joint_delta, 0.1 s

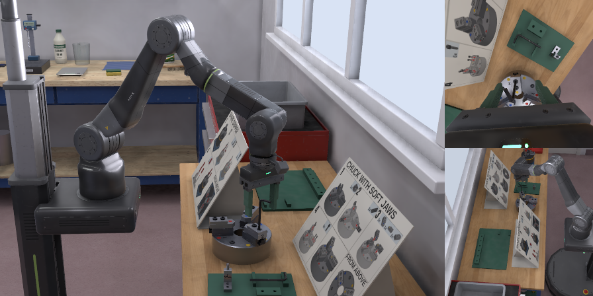R joints 30 45 70 0 65 -151, 525 -348 175, 0 0 -100, -86 -51 0, 70. Torso joints 525. Base. Camera 332 -1647 805, 6 94 -33, 100 -6 1

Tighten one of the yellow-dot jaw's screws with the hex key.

R485492513500495515500 B500500500
